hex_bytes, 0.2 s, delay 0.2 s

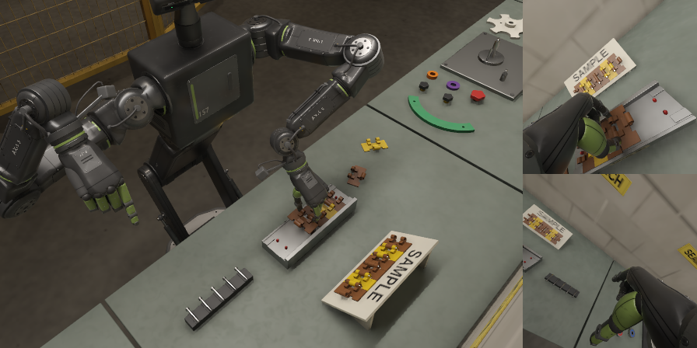R -293 665 518, 0 100 0, 70 0 -72, 72, tips 15 -12 123, 15 106 124, 6 44 75, -10 40 66, -21 39 60. L 100 993 725, 0 100 0, -70 0 72, 22, tips 15 -21 124, 15 -71 125, 6 -45 63, -10 -43 56, -22 -42 51. Base. Camera 1066, -2 75 66, 100 3 0

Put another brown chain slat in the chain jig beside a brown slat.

80080080080080080040A8008008008008008008008008008008008008008008007F98028677D18287E8EE5800800800800800800800800800800800800800800800800800800
